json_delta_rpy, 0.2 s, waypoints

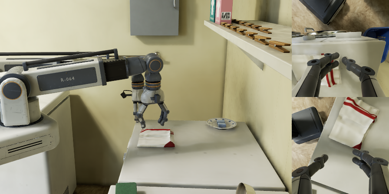R 481 -386 122, 5 7 -100, 96 -27 3, 60, tips 0 -39 145, 12 38 146, -12 38 147. L 587 -179 55, 0 -8 -100, 77 64 -5, 6, tips 0 12 146, 12 -11 147, -12 -11 146. Camera -296 -1256 575, 62 73 -28, 76 -65 -1

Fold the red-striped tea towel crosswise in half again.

{"right": {"position": {"x": -8.0, "y": -14.3, "z": 2.5}, "rotation": {"roll": -0.3, "pitch": 0.4, "yaw": -1.9}, "thumb": {"thumb_x": 0.0, "thumb_y": -0.2, "thumb_z": 0.0}, "index": {"index_x": 0.0, "index_y": 0.6, "index_z": 0.0}, "middle": {"middle_x": 0.0, "middle_y": 0.6, "middle_z": 0.0}}, "left": {"position": {"x": -9.7, "y": -18.8, "z": -5.6}, "rotation": {"roll": 3.5, "pitch": 0.3, "yaw": 2.5}, "thumb": {"thumb_x": 0.0, "thumb_y": 0.3, "thumb_z": 0.3}, "index": {"index_x": 0.0, "index_y": -0.4, "index_z": 0.1}, "middle": {"middle_x": 0.0, "middle_y": 0.4, "middle_z": 0.1}}}
